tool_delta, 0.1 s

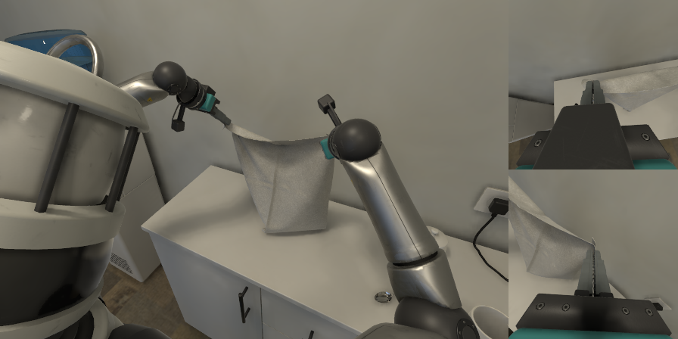R 181 321 546, 14 51 85, 93 -36 7, 2. L -97 319 698, 39 71 59, 83 0 -56, 2. Camera 676, -2 58 81, 100 4 0

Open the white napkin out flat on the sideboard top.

R537534504499505530499 L549492494500510500499
